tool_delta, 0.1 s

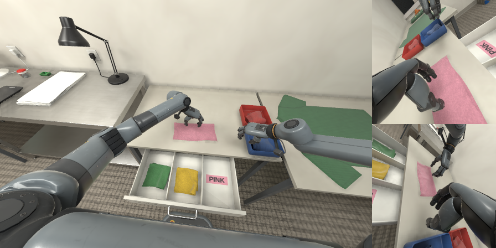R 306 542 353, 6 98 17, -77 -7 63, 32, tips 16 23 123, 26 72 125, 6 72 125, -13 40 67. L 42 599 498, -5 100 2, -100 -5 -8, 57, tips 16 -10 123, 27 -83 125, 6 -84 124, -13 -40 67. Base. Head 6 50. Camera 1484, 0 77 64, 100 0 0

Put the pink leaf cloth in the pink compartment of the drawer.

R499495502501502489500t500500500i500500500m500499500r500500500 L498490511505502509500t500500500i500500500m500500500r500500500 B500500500
